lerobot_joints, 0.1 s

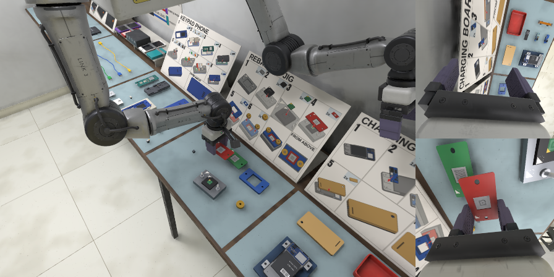R joints 14 9 -79 91 13 -84 72, 222 48 59, 4 0 -100, 10 -99 0, 47. L joints 31 6 -1 90 6 -99 0, 617 274 329, 38 0 -93, 0 -100 0, 94. Torso joints 598. Base. Camera 683 -358 747, -54 43 -73, 62 79 0
{"right_j1.pos": 14.1, "right_j2.pos": 9.3, "right_j3.pos": -79.2, "right_j4.pos": 91.0, "right_j5.pos": 13.4, "right_j6.pos": -84.0, "right_j7.pos": 71.9, "right_grip.pos": 50, "left_j1.pos": 30.6, "left_j2.pos": 6.0, "left_j3.pos": -0.5, "left_j4.pos": 90.4, "left_j5.pos": 5.9, "left_j6.pos": -98.7, "left_j7.pos": 0.4, "left_grip.pos": 100, "t1.pos": 597.7, "forward.pos": 0.0, "left.pos": 0.0, "turn_left.pos": 0.0}

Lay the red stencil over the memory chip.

{"right_j1.pos": 15.5, "right_j2.pos": 13.4, "right_j3.pos": -77.2, "right_j4.pos": 95.1, "right_j5.pos": 17.0, "right_j6.pos": -85.0, "right_j7.pos": 68.9, "right_grip.pos": 46, "left_j1.pos": 30.5, "left_j2.pos": 6.0, "left_j3.pos": -0.5, "left_j4.pos": 90.4, "left_j5.pos": 5.9, "left_j6.pos": -98.7, "left_j7.pos": 0.4, "left_grip.pos": 100, "t1.pos": 597.7, "forward.pos": -0.2, "left.pos": 0.0, "turn_left.pos": 0.0}
